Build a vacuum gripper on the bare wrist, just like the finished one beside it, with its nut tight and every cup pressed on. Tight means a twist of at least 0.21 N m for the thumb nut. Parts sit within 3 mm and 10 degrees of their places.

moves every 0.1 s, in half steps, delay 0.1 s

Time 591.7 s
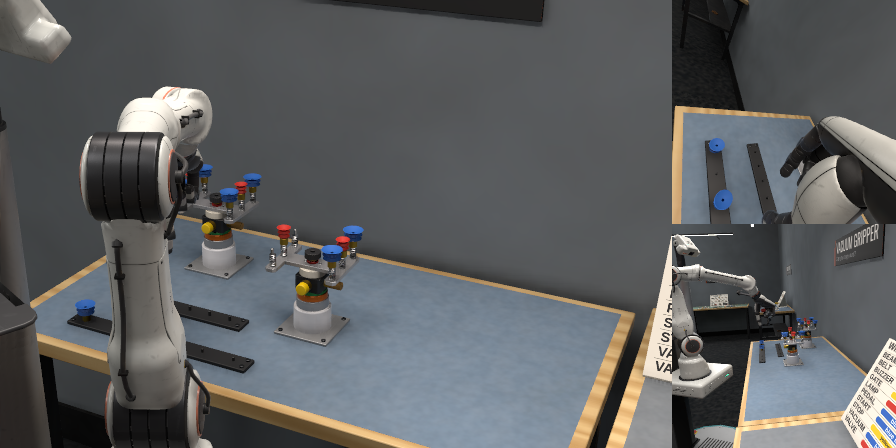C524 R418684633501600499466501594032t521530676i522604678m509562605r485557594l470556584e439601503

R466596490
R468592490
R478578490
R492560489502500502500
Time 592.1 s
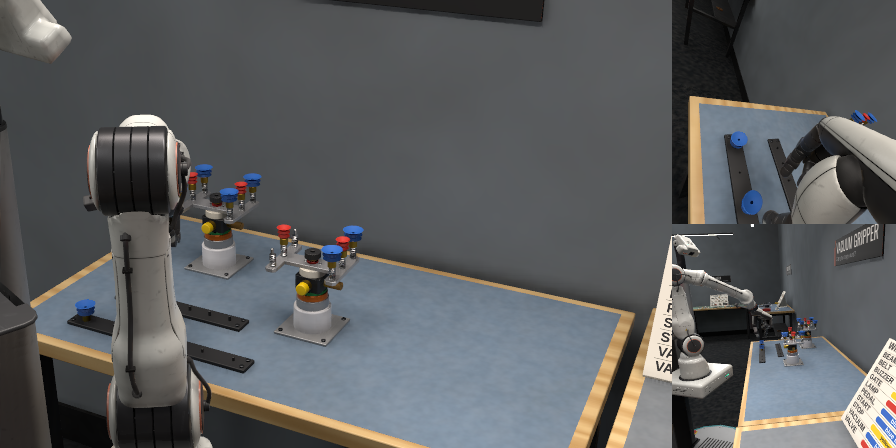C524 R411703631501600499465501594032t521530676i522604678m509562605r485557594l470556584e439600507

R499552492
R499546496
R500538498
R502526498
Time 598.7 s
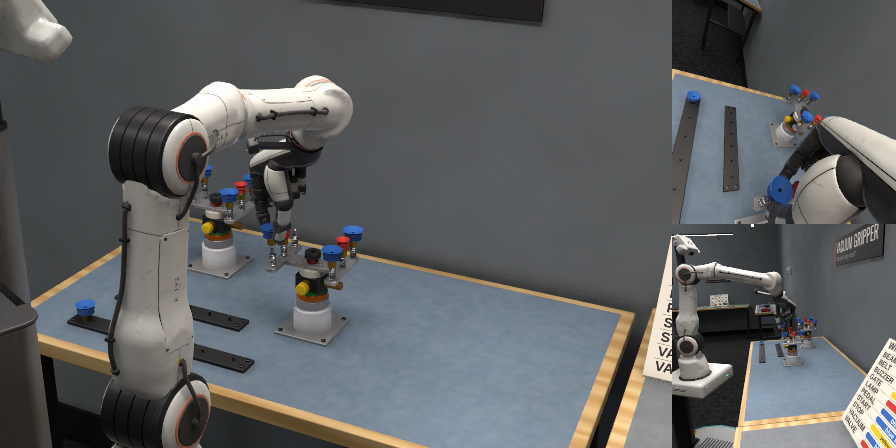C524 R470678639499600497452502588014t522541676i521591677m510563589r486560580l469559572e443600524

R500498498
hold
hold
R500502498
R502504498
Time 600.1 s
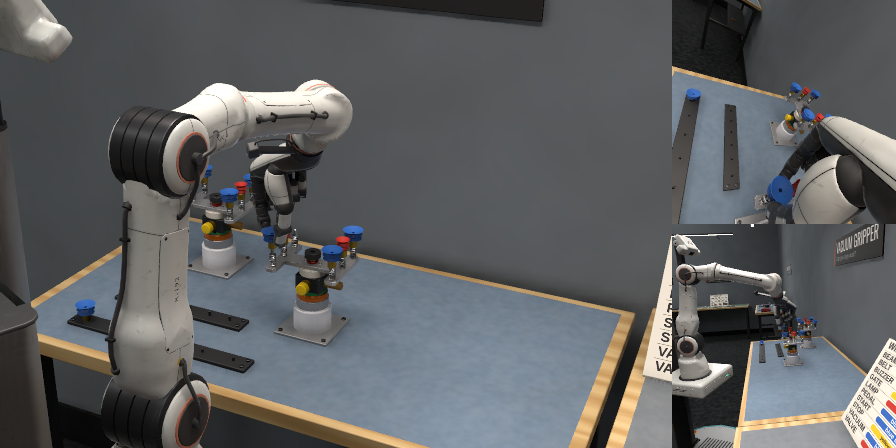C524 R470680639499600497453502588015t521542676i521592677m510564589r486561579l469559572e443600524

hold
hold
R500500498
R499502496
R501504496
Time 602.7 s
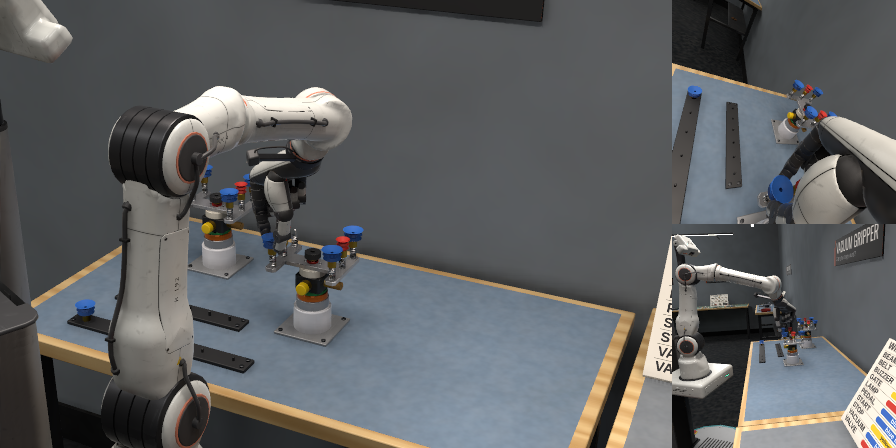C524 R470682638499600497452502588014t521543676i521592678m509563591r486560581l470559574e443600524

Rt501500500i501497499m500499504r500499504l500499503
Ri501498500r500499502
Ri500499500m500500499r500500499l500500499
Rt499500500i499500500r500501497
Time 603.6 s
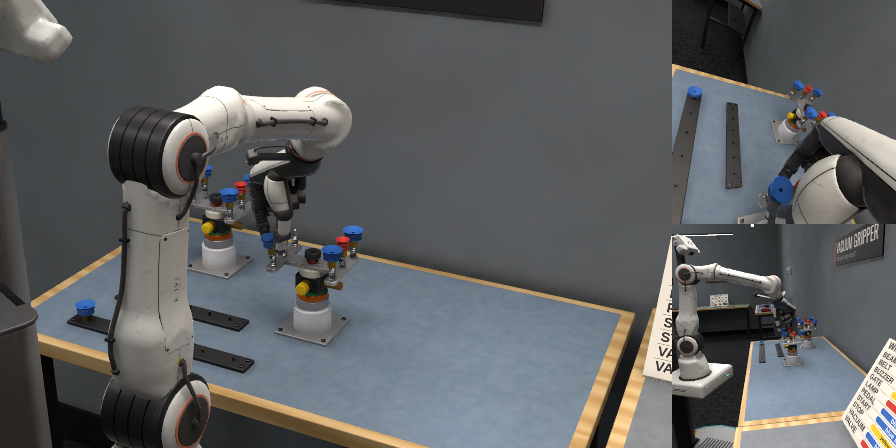C524 R470682638499600497453502588018t521540676i521596678m509563592r486560582l470558575e443600524

Rm500496506r500499506l500499505
Rm500500509r500499508l500499506
Rm500500509r500499506l501498505
Rr500499505l500499504
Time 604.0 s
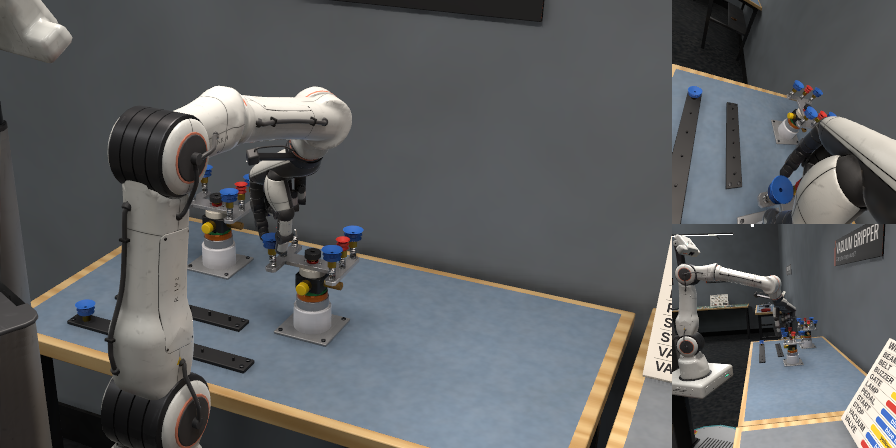C524 R470682638499600497452502588028t521532676i521602678m509561601r486558590l470557581e443600524

Rr500499502
Rm500500501
Rl500500501
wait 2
R500488498
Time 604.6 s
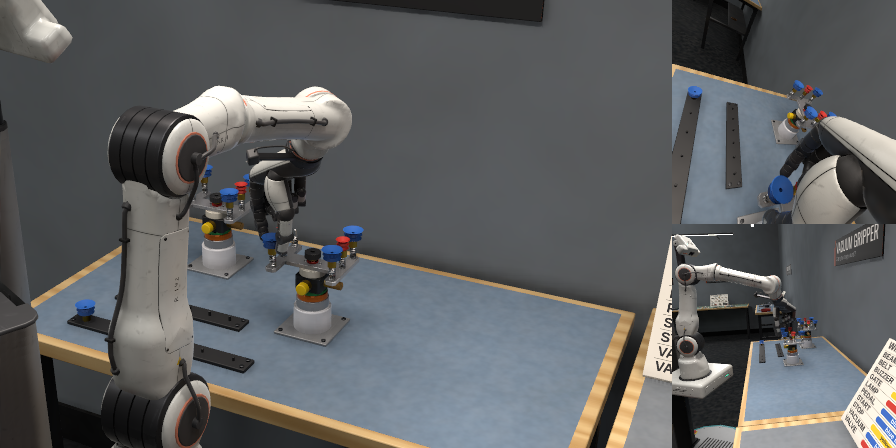C524 R470682638499600497453502588029t521531676i521603678m509561605r486557593l470556585e443600524

R500476498
R500464498
R496456499
R481456497
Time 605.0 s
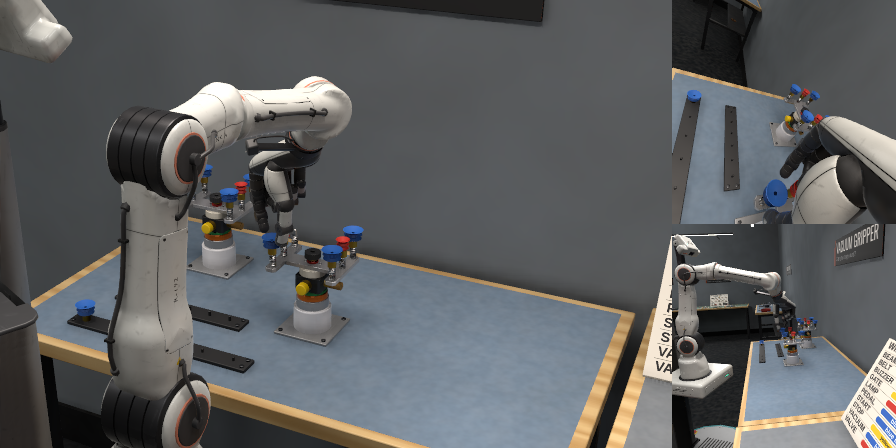C524 R470675638499600497453502588029t521531676i521603678m509561605r486557593l470556585e443600523

R461462497t500499501
R431478501
R405494504502502500500
R392508502
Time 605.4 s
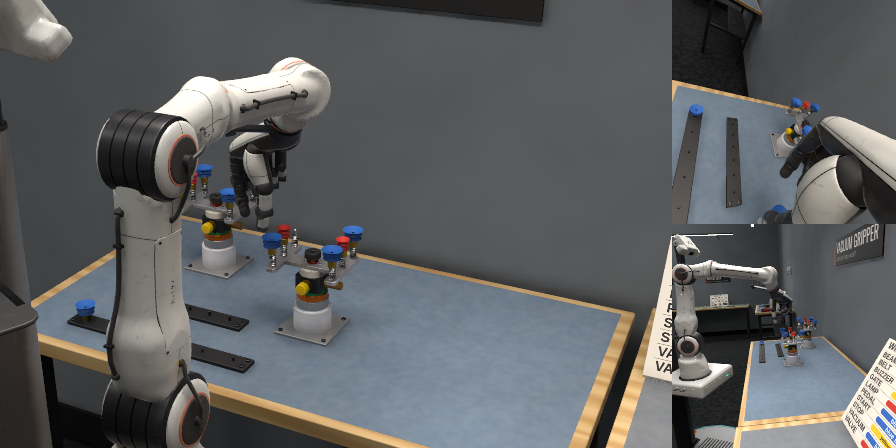C524 R456671639499600497453502588030t521530677i521603678m509561605r486557593l470556585e439600518

R392510502t501499500i500501500
R393510506
R396508507504502501500
R395510505
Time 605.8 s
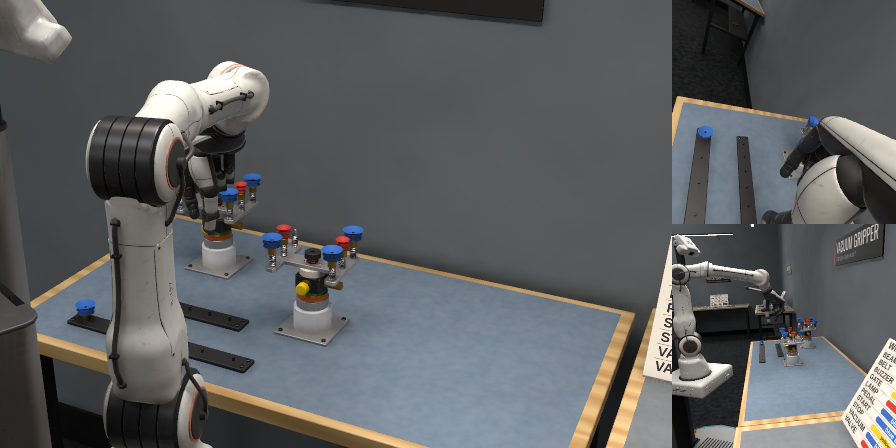C524 R432673641500600498454502589032t522530677i522604679m509561605r486557593l470556585e438600513

R395510503
R393512504502502502500
R393516504
R397528503
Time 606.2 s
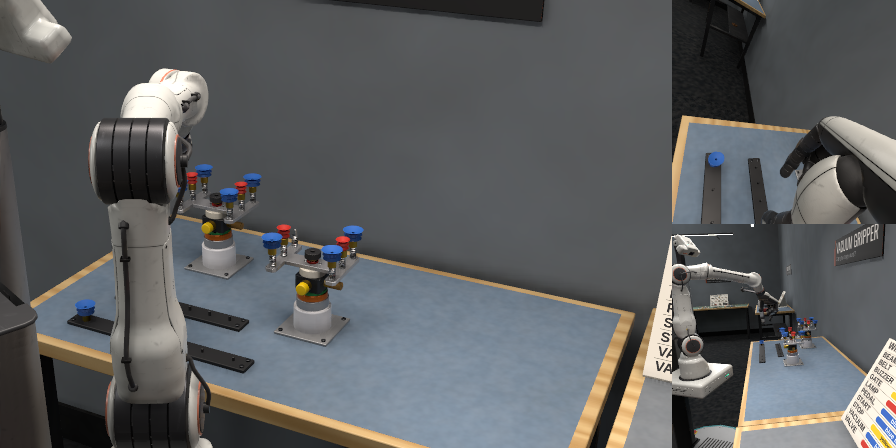C524 R409676642501600498455502589032t522529677i522604679m509561605r486557593l470556585e438600514

R405546504504500501500
R415566504
R427578503
R436586504
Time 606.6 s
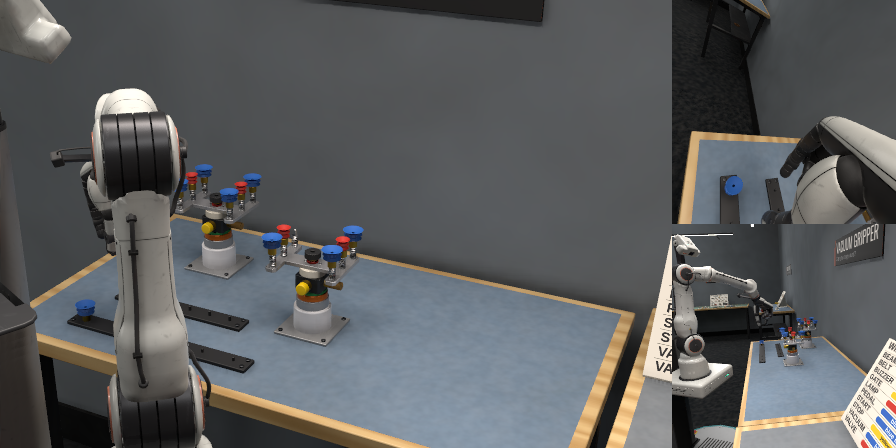C524 R390689644501600499455501589032t522529677i522604679m509561605r486557593l470556585e437600520

R442584505
R460574501
R479564498
R493554497
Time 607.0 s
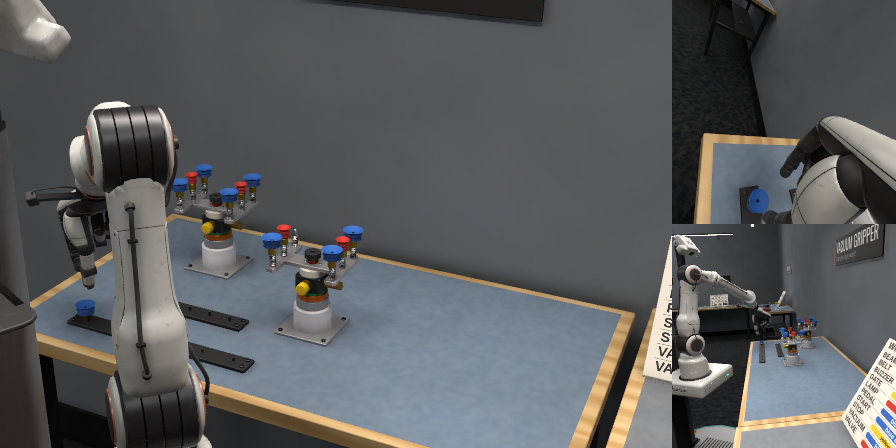C524 R381706644501600499455501589032t522529677i522604679m509561605r486557593l470556585e433601528

R499550496
R504538497
R504526501
R504512501
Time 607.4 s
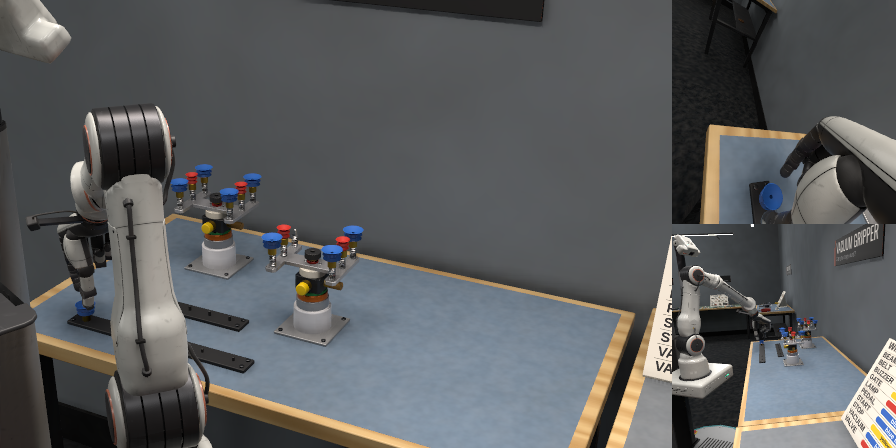C524 R380714644500600500455500589032t522529677i522604679m509561605r486557593l470556585e432602531

R502502500
hold
hold
R502504498
R502510498
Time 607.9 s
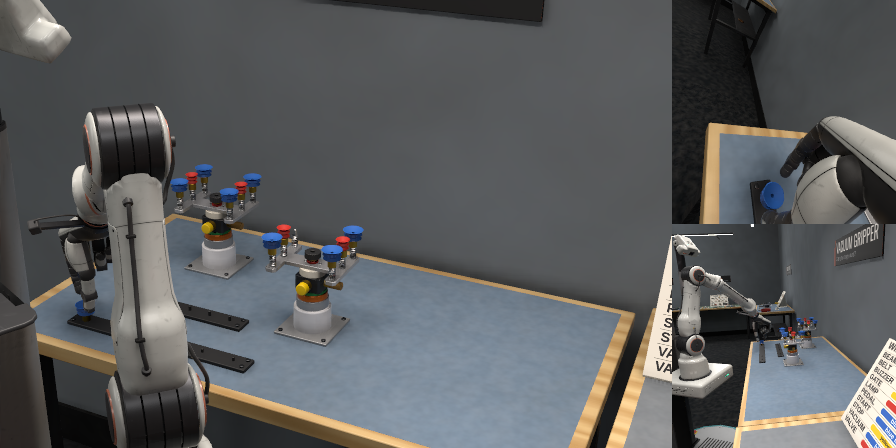C524 R381715644500600500455500589032t522529677i522604679m509561605r486557593l470556585e432602532

R502514500
R500518502
R502520500
R502520498
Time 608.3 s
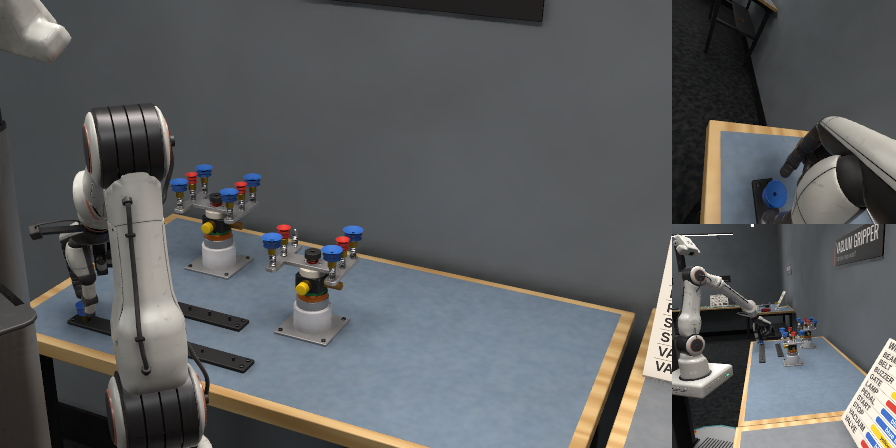C524 R381719645500600500455500589032t522529677i522604679m509561605r486557593l470556585e431602534

R504514497
R504510497
hold
R502500500
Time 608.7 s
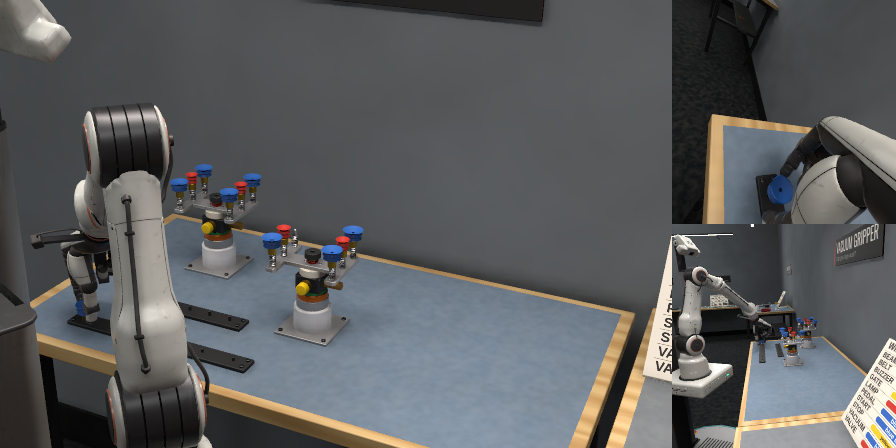C524 R381722644500600500455500589032t522529677i522604679m509561605r486557593l470556585e431602535

hold
hold
Rt500504500i500496500
Rt500510500i500490500
Rt500513500i500486500
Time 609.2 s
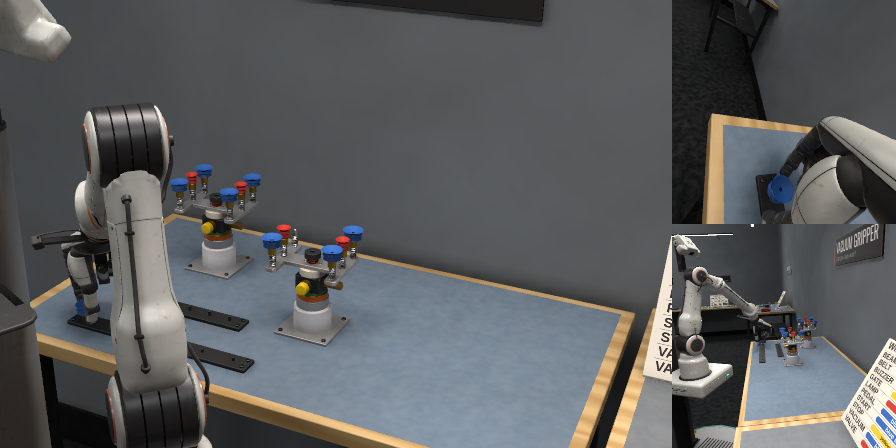C524 R381722645500600500455500589026t522534677i522600679m509561605r486557593l470556585e431603535

Rt500503499i500496499
Rt500508498i501492498m500500498r500500498l500500498
Rt500513497i501488497m500500495r500500496l501500496
Rt501515497i502486497r500500496
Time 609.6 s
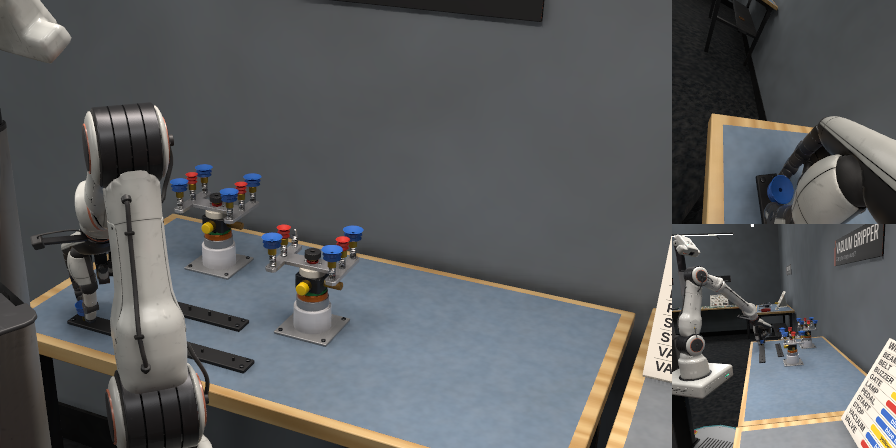C524 R381722645500600500455500589014t522541676i522591678m509562603r486557591l470556583e431603535

Rm500500495r500500496l501501496
Ri502487496m500500496r500500496l501501496
Rm500500496r500501496
Rm500500496r500501496l500501497
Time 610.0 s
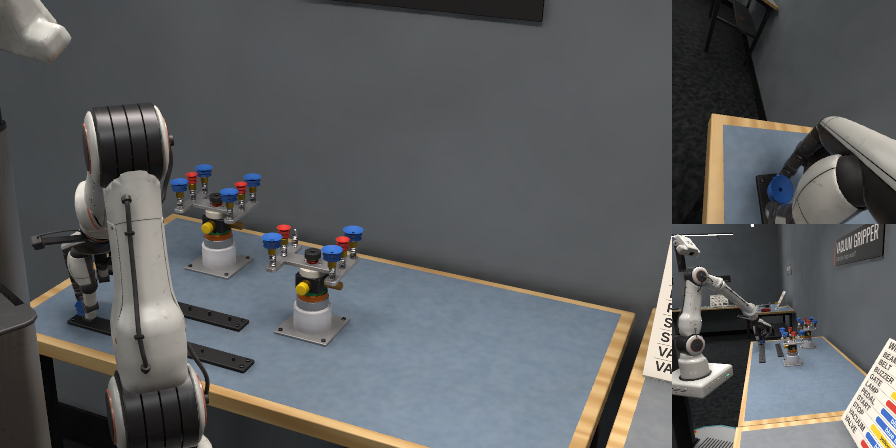C524 R381722645500600500455500589013t521542676i522591678m510562597r486557586l471557578e431603535

Rm500500496r500501496l500500497
Rm500500496r500501496l500500497
Rm500501496l500501497
Rr499502498
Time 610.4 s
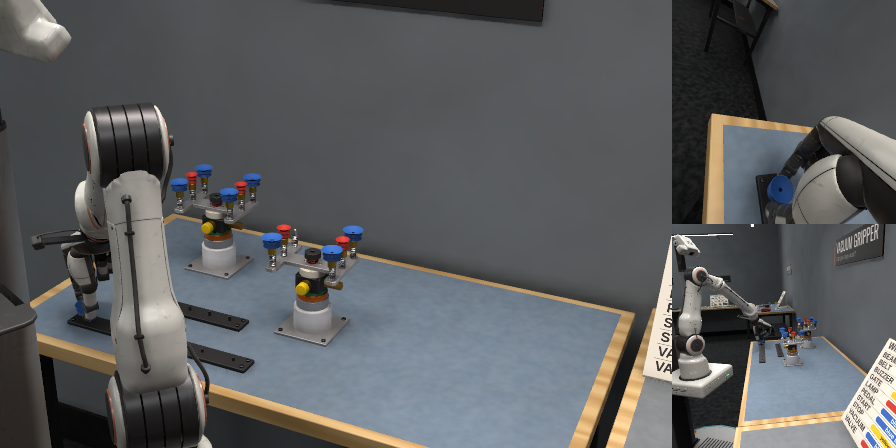C524 R381722645500600500455500589014t521542676i522591678m510562592r486558581l470558574e431603535

Rm500502498r499502498l499501499
R502494500
R502488500
R502478500
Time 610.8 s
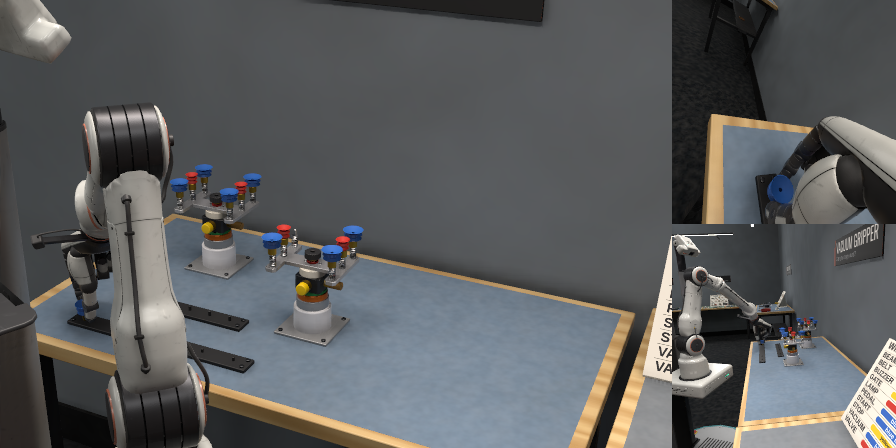C524 R381721645500600500455500589014t522542676i522591678m510564590r486560580l469559573e431602535

R502472500
R502470498
R504468497
R516452501
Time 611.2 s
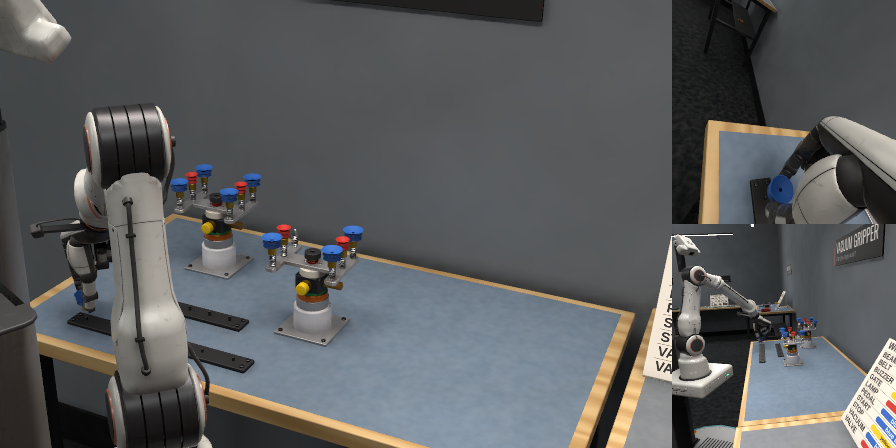C524 R381715644500600500455500589014t522542676i522591678m510564589r486560580l469559573e432602531

R529428505
R542412506
R548408507
R550404509
